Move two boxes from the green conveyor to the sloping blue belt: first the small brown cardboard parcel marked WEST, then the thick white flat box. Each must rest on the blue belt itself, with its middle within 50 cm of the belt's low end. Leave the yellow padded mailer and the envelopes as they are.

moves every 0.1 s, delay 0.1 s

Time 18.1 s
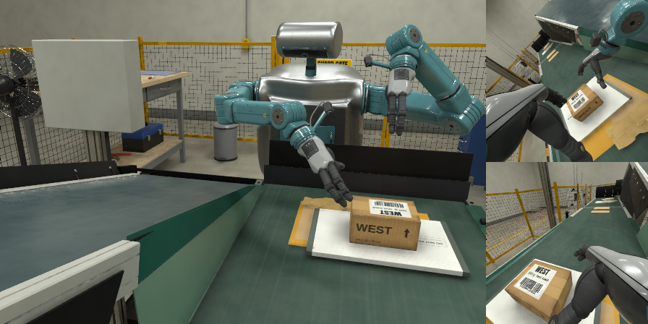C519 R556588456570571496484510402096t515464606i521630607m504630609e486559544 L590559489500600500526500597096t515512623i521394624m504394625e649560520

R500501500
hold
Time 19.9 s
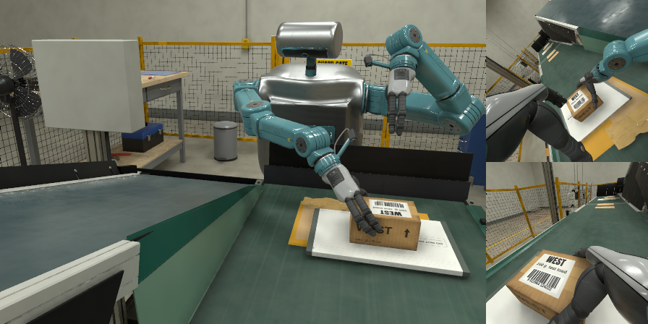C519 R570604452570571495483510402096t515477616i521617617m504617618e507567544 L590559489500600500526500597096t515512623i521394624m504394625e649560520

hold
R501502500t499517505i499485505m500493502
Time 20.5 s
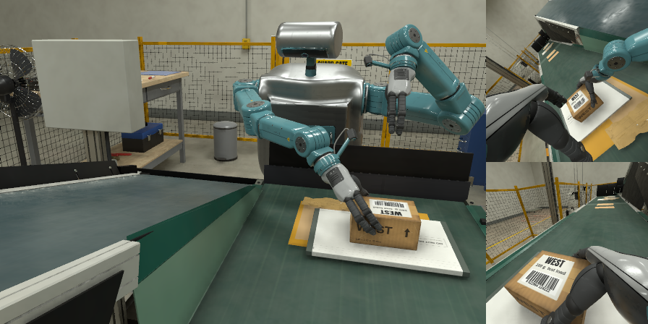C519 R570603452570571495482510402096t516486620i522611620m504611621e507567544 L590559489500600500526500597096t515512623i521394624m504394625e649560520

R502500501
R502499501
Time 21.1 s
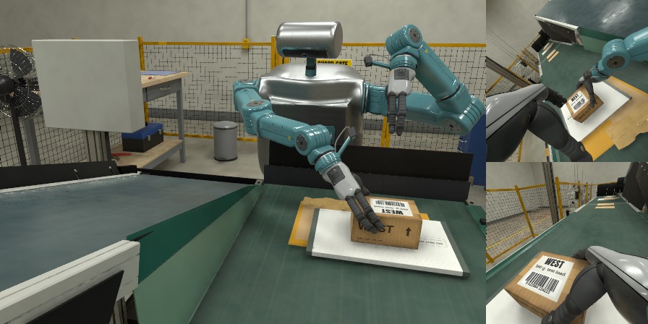C519 R571602452570571495483510402096t515487621i522611620m504611621e508567544 L590559489500600500526500597096t515512623i521394624m504394625e649560520

R499489500
R499490500
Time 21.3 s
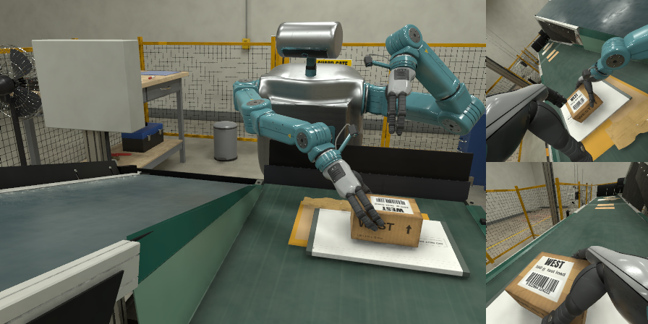C519 R571600452570571495483510402096t515487621i522611620m504611621e507566544 L590559489500600500526500597096t515512623i521394624m504394625e649560520

Rt500511502m501494501
hold
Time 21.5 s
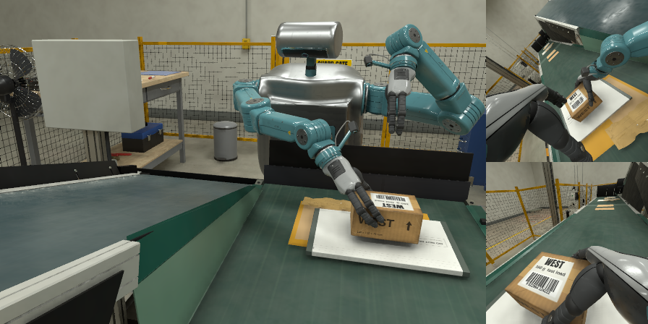C519 R570599452570571495483510402096t515487621i522611620m504611621e507565544 L590559489500600500526500597096t515512623i521394624m504394625e649560520

hold
R496497500
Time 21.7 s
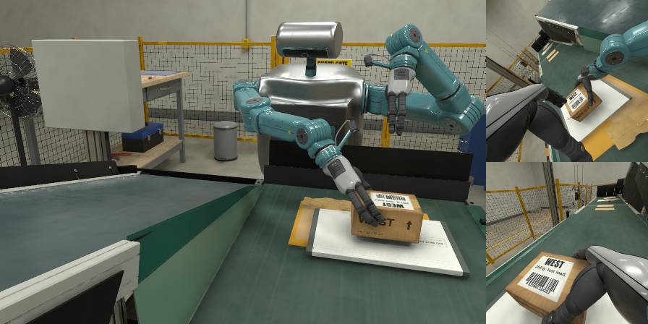C519 R570598452570571495483510402096t515487621i522611620m505611621e507565544 L590559489500600500526500597096t515512623i521394624m504394625e649560520

R491494501
R481489502t500509502i498487504m500493502 L500501500
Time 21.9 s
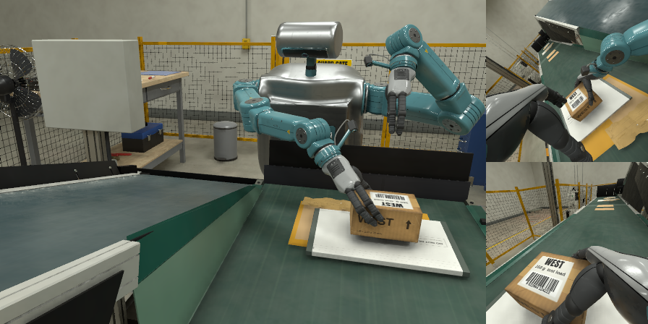C519 R569598452570571495483510402096t515487621i522611620m505611621e506564544 L590559489500600500526500597096t515512623i521394624m504394625e649560520

R472484503499500500500e462492499 L502503499500499500500e507497505
R460480504497500500500e452490502 L507511495500497500500e517495509
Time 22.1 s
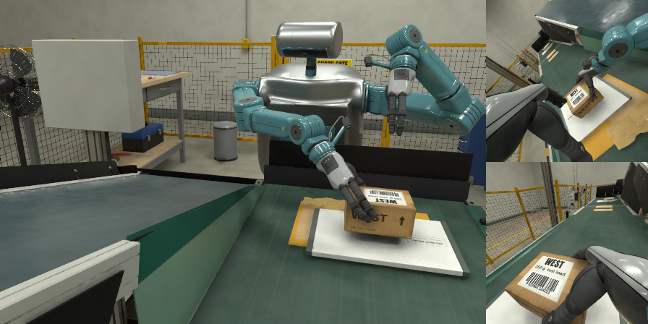C519 R565595453570571494482509402096t515487621i521611620m504610621e501564543 L590560489500600500526500597096t515512623i521394624m504394625e649560520

R453478506496500500500e448490506 L514519491500494500500e526496514
R449476507496500501500 L521529487500491500500e529500519
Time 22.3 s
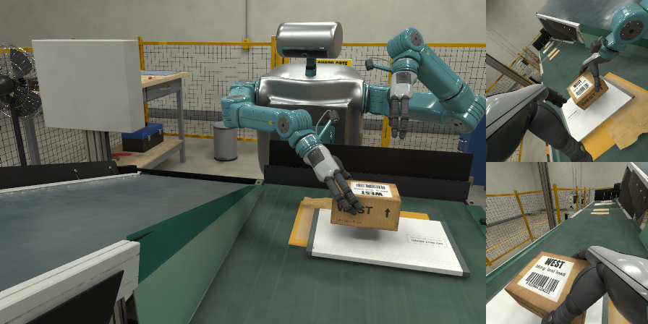C519 R556591454570571492482507402096t515487621i521611620m504610622e491562544 L592562487500600500523500597096t515512623i521394624m504394625e653559522

R448476507496500501500 L526537483500489500500e528507520
R448476506496499501500 L529541481500488500500
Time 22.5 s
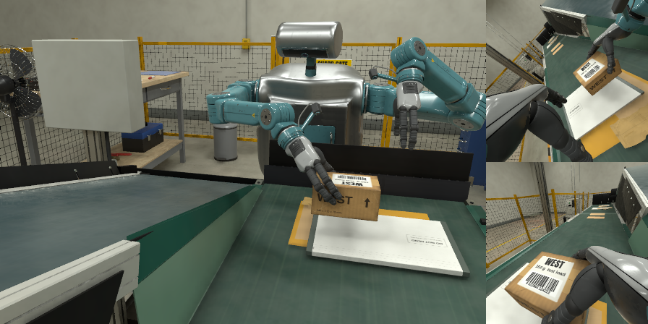C519 R545586455569572490482504402096t515487621i521611620m504610622e480559545 L596569484500600500516500599096t515512623i521394624m504394625e659559526

R447476506496499500500 L529542482500488500500
R447475506496500500500 L529541482500488500500
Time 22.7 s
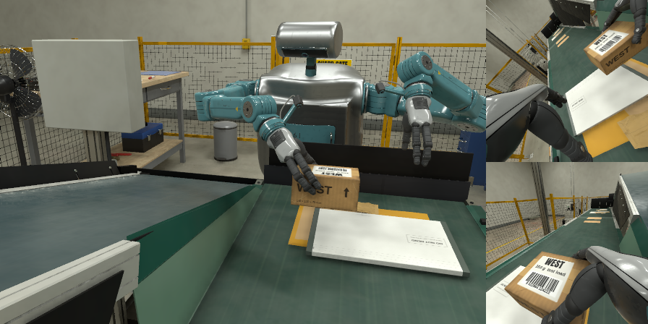C519 R534581456568572488482500402096t515487621i521611620m504610622e471558548 L603578480500600500507500600096t515512623i521394624m504394625e664561530

R447476506496500501500 L528541482500488500500
R448477506497500501500 L524540484500490500500
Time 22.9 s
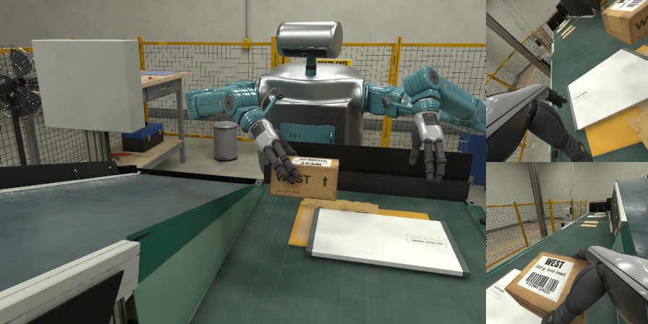C519 R523576458568572485482497402096t515487621i521611620m504610622e464558552 L609587476500600501498499600096t515512623i521394624m504394625e667565533

R447480506497500501500e474496518 L519538488501492500500
R446487507496500501500e475499517 L511535493502495500500
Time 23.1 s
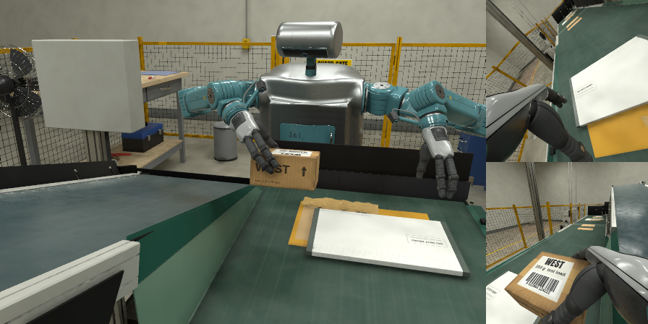C519 R512571459568572484482495402096t515487621i521611620m504610622e458557555 L613595473500600501491499600096t515512623i521394624m504394625e670567536

R445494507497500500500e477503518 L506530496503497500500
R444500507497500500500t499508502m501492502 L502521498
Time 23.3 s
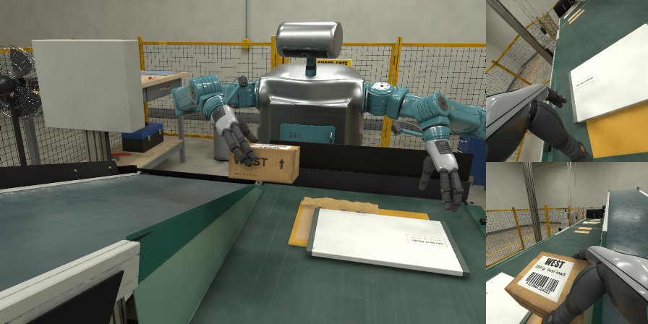C519 R500569460567572481482492402096t515487621i521611620m504610622e452556559 L615602472500600503488497599096t515512623i521394624m504394625e671569537

R443502507497500501500 L500514499501500501500
R442503507497500501500
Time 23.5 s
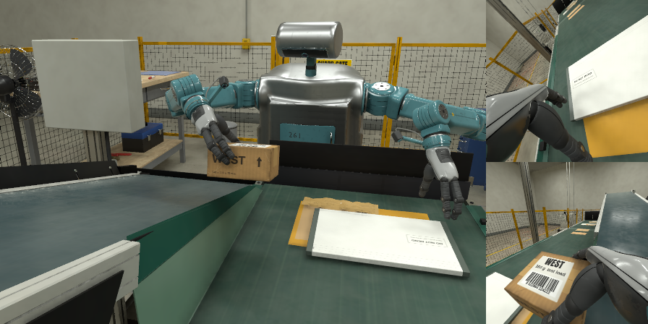C519 R488569462567572480482490402096t515486621i521611620m504610622e448558563 L616606472500600505488495599096t515512623i521394624m504394625e671571538

R443504507497500500500 L500502501
R444505506498500500500
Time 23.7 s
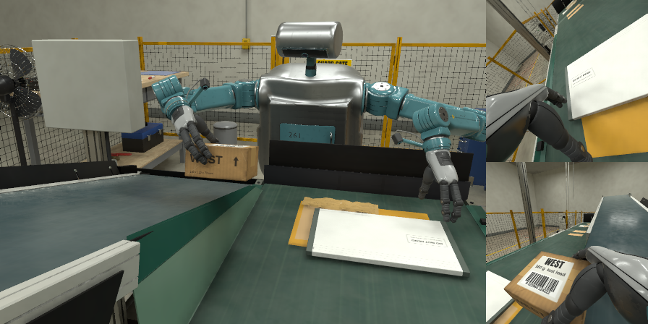C519 R476570463566571478482487402096t515486621i521610620m504610622e445560566 L616608472499600505488495599096t515512623i521394624m504394625e671571538

R445506506498500501500 L500500500
R450509506498500501500
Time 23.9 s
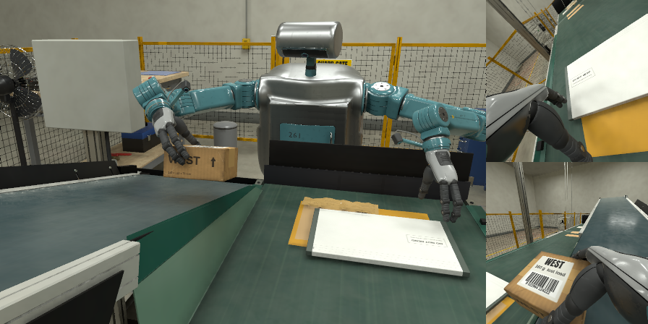C519 R464571465567571477482486403096t515486621i521610620m504610622e443561568 L616608472499600505488495599096t515512623i521394624m504394625e671571538

R458512504
R471512502499500500500
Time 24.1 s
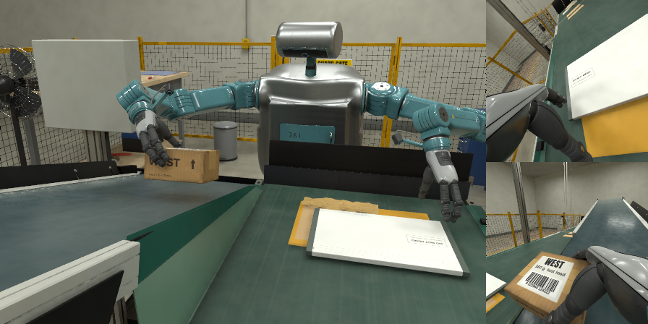C519 R453573466566571476482484403096t515486621i521610620m505610622e443562568 L616608472499600505488495599096t515512623i521394624m504394625e671571538

R482510501
R492506500
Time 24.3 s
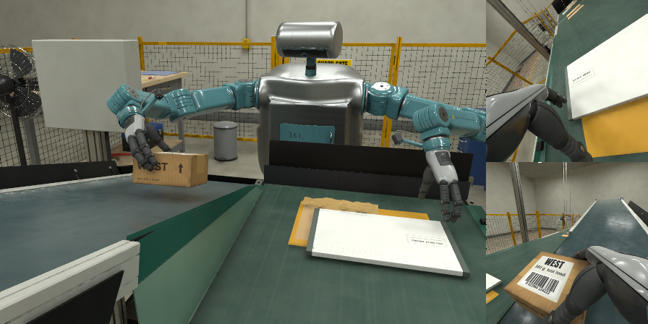C519 R448576466566571476482484403096t515486621i521610620m505610622e444562567 L616608472499600505488495599096t515512623i521394624m504394625e671571538

hold
R500499500
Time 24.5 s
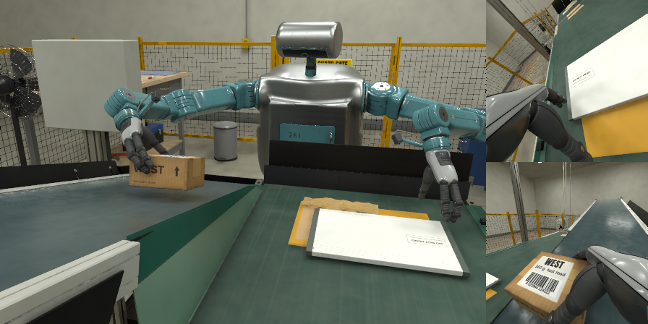C519 R447577466566571476482484403096t515486621i521610620m505610622e445562566 L616608472499600505488495599096t515512623i521394624m504394625e671571538

hold
hold
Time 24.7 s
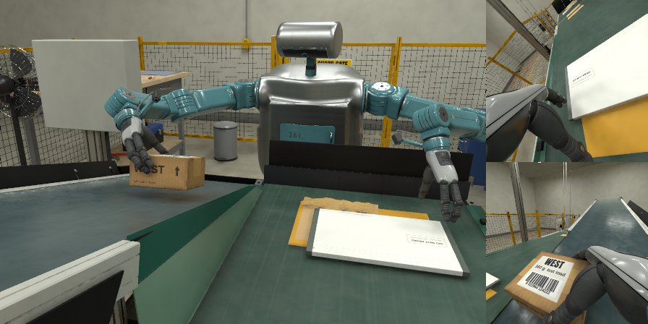C519 R447577466566571476482484403096t515486621i521610620m505610622e445562566 L616608472499600505488495599096t515512623i521394624m504394625e671571538

R500503499500501501500
R500507498501501501500
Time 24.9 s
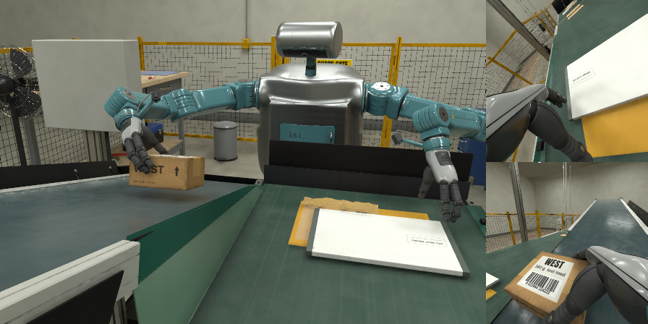C519 R447577466566571476482484403096t515486621i521610620m505610622e445562566 L616608472499600505488495599096t515512623i521394624m504394625e671571538

R500510497501501501500
R500511496501500501500
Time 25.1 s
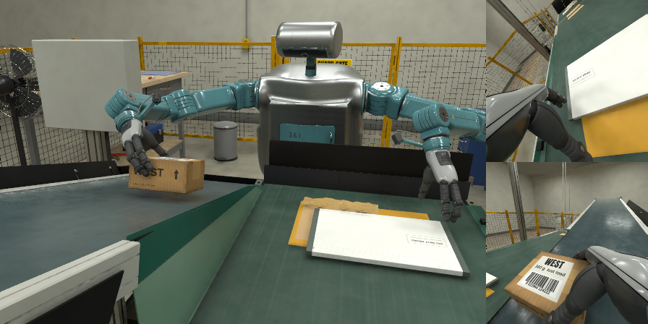C519 R447579466565572476482484403096t515486621i521610620m505610622e445562566 L616608472499600505488495599096t515512623i521394624m504394625e671571538

R499509497501500501500
R500506498t503507502i499491503m500494501
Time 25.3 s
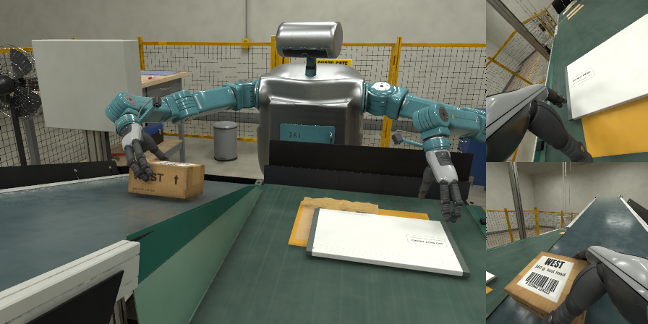C519 R447581465565573476482485403096t515486621i521610620m505610622e446563565 L616608472499600505488495599096t515512623i521394624m504394625e671571538

Rt499502501i500497501m500498500
R500501500t499500500i500501500m500501500
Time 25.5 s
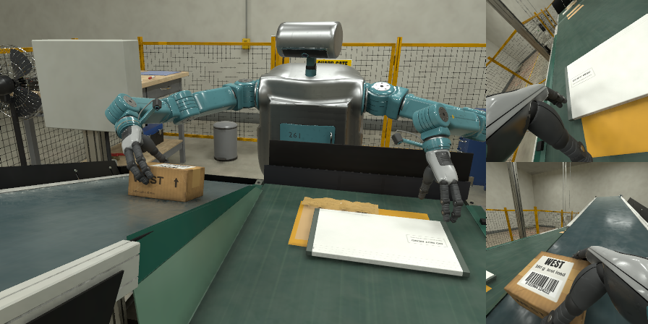C519 R447582464564573477482485403096t517485621i521610620m504610622e447563564 L616608472499600505488495599096t515512623i521394624m504394625e671571538

Rt499499499i500501499m500501499
Rt500499499i500501499m500502499
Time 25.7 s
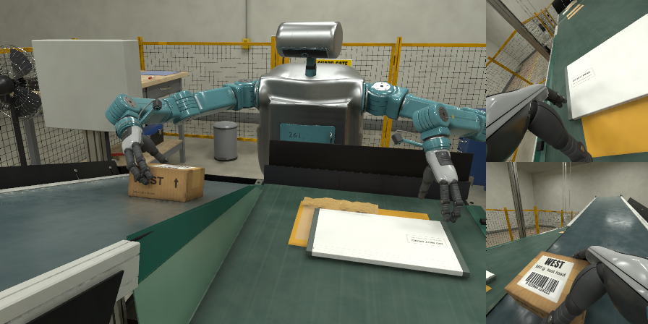C519 R447582464564573477482485403096t515484621i521612620m504611622e447563564 L616608472499600505488495599096t515512623i521394624m504394625e671571538

Rt500498498i500502498m500502498
Rt500495498i500507496m500506496
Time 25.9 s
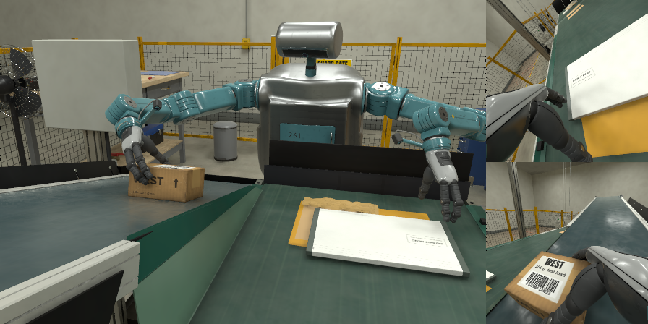C519 R447582464564573476482485403096t515483620i521612619m504612621e447563564 L616608472499600505488495599096t515512623i521394624m504394625e671571538

Rt500491496i500508495m500507496
Rt499493497i500506497m500506497
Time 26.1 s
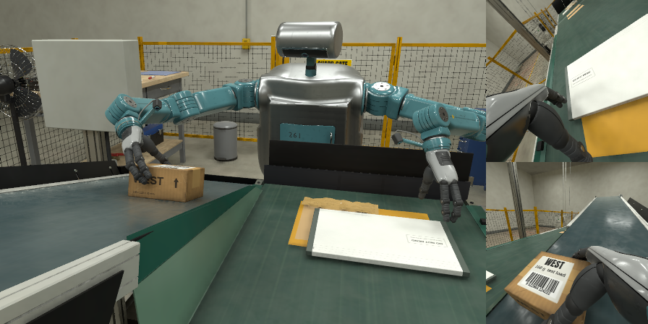C519 R447582464564573476482485403096t515480618i521617617m504615619e447563564 L616608472499600505488495599096t515512623i521394624m504394625e671571538

Rt498495497i500501499m500504498
Rt497498498i500500501
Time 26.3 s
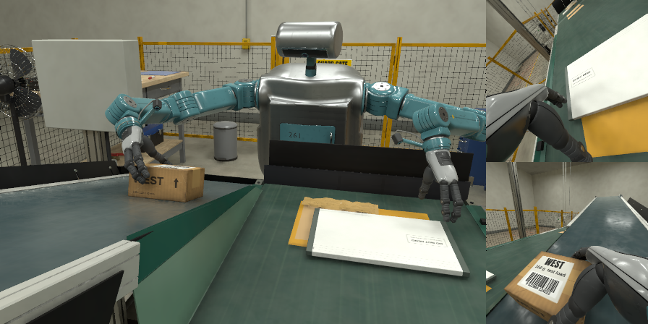C519 R447582464564573477482485403096t515475616i521621614m504619617e447563564 L616608472499600505488495599096t515512623i521394624m504394625e671571538

Rt500499499
Rt502500499
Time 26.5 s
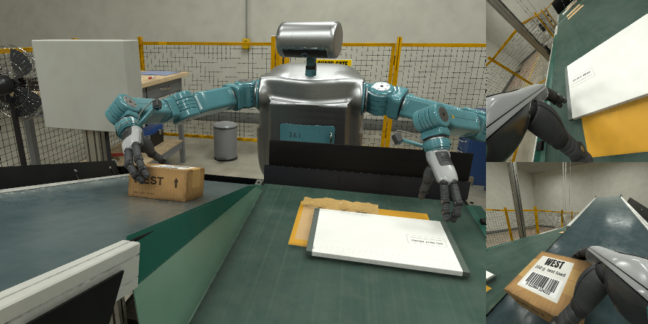C519 R447582464564573477482485403096t513473615i521620615m504621616e447563564 L616608472499600505488495599096t515512623i521394624m504394625e671571538

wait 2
R501492502 L499503500
R502483505e491492508 L499506501
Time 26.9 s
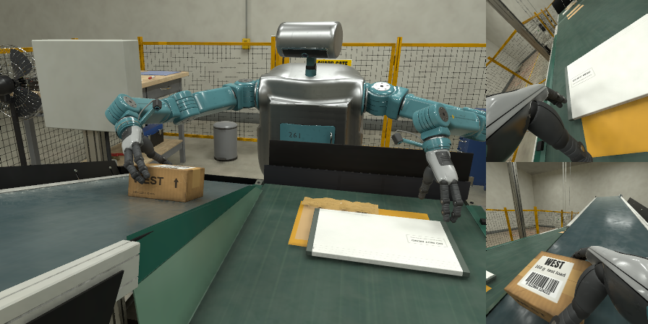C519 R447582464564573477482485403096t515474614i521620615m504621616e447563564 L616608472499600505488495599096t515512623i521394624m504394625e671571538

R507470507501502500500 L499509501
R515461508504504499500t500502502i500496503m500498502 L500510501
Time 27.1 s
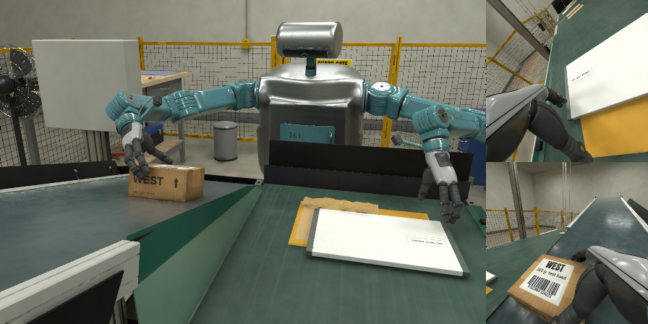C519 R447579465564573476481485403096t515474614i521620615m504621616e445562566 L615609472499600505488495599096t515512623i521394624m504394625e671572538

R525462506507507497500t501508505i500490506m500492506 L500509500
R534471503510510495500t500512507i500486508m500488508 L501507500
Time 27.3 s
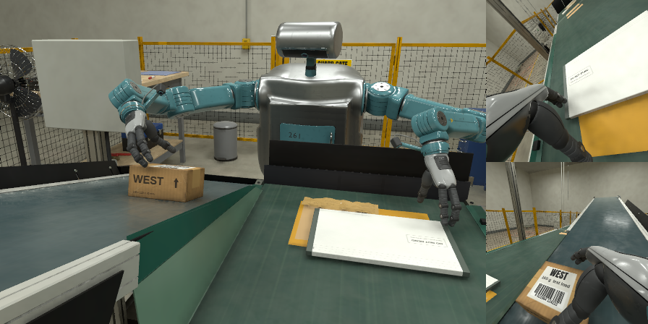C519 R450571467564573476479487403096t515474615i521619616m504620616e442558568 L615611472499600505488495599096t515512623i521394624m504394625e671572538

R539484501512512494500t500510506i500487507m500487507 L501506500
R541494500513512494500i500488505m500487504 L501505500
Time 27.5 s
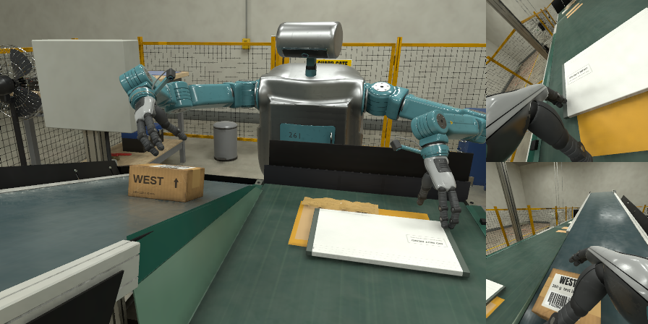C519 R457565468565573477471495404096t515480619i521611621m504614621e441555570 L615612472499600505488495599096t515512623i521394624m504394625e671573539

R541501500514513494500t500503502i500489502m500488502 L500505500
R542503500514513494500t500507502i500490500m500489500e509486492 L500507500
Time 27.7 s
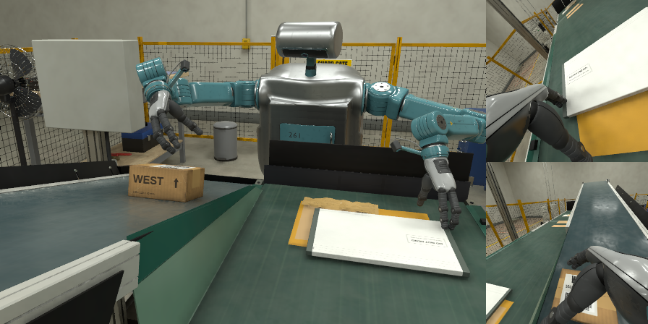C519 R465563468566572478463505407096t515485622i521604625m504606625e442553570 L616613472499600504488496599096t515512623i521394624m504394625e671573539

R542504500514514494500t500512502i500490500m500488500e511485492 L501508500
R542505500514514494500i500489500m500488500 L501509501
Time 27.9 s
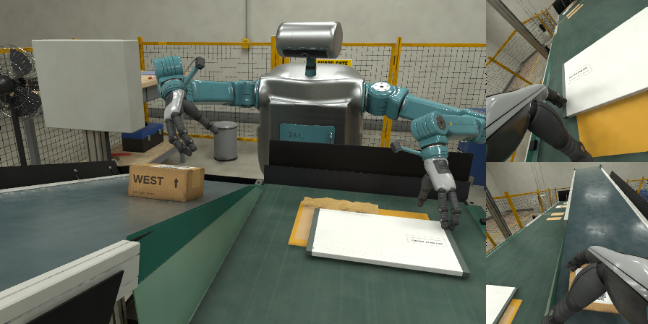C519 R474564468567572479455516412094t515488623i521596626m504598625e443550568 L615613472499600503488496599096t515512623i521394624m504394625e671573539

R541509499514513495500t500511500i500488500m500488500 L501510500
R540512499514513495500t500512500i500490500m500489500 L501510500
